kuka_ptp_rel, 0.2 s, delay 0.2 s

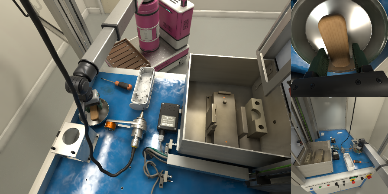R joints -43 95 305 248 0 -95 -27, 731 749 20, 0 0 -100, 94 -34 0, 52. Camera 669 1235 697, -22 -48 -85, -83 55 -9

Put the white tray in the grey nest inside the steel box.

PTP_REL {A1 -0.11, A2 1.44, A3 0.7, A4 1.1, A5 -0.03, A6 -1.46, A7 0.36}
